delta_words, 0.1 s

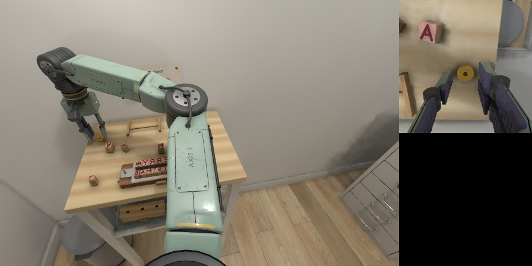R -365 433 465, 0 100 0, -98 0 -21, 36. Base. Camera 474, 0 68 73, 100 0 0

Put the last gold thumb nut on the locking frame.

R down 6 away 1 B500500500
